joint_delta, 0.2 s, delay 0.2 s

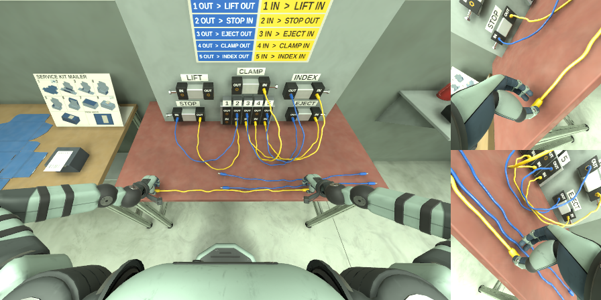R joints 91 77 43 113 11 33 -79, 416 -369 850, -1 -9 -100, 100 2 -1, 21, tips 13 23 104, 20 56 106, 5 56 105, -8 34 56. L joints 95 68 35 119 8 45 -69, 410 316 850, 1 8 -100, -100 0 -1, 21, tips 13 -22 104, 20 -56 105, 5 -56 106, -8 -34 55. Torso joints 824. Base. Head 0 54. Camera 126 0 1547, 58 0 -81, 0 -100 0

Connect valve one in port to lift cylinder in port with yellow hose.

R437463505456442491494501t500500500m500500500r500500499 L453458494462449502502499t500500500i500500500m500500500r500501500 T499 B500500500
